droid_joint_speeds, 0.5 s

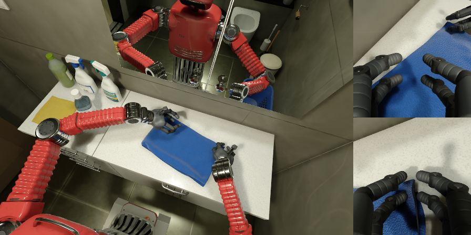R joints 53 56 -32 111 -138 79 -36, 649 -379 38, 72 -7 -69, -26 -95 -17, 12, tips 18 -14 146, 18 14 147, -18 14 147, -18 -15 147. L joints 100 20 -82 83 -93 47 -85, 664 -106 126, 39 -69 -61, -87 -50 0, 29, tips 18 22 147, 18 -22 146, -18 -22 146, -18 22 146. Torso joints 313. Camera 257 -206 922, 48 11 -87, 32 -95 5

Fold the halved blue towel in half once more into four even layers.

[0.03, 0.00, -0.04, 0.00, -0.03, 0.05, -0.04, 0.81, 0.000, -0.011, 0.000, 0.000, 0.010, 0.000, 0.000, 0.010, 0.000, 0.000, -0.015, -0.002, 0.00, 0.00, 0.00, 0.00, 0.00, 0.00, 0.00, 0.77, 0.000, 0.000, 0.000, 0.000, 0.000, 0.000, 0.000, 0.000, 0.000, 0.000, 0.000, 0.000, 0.000]
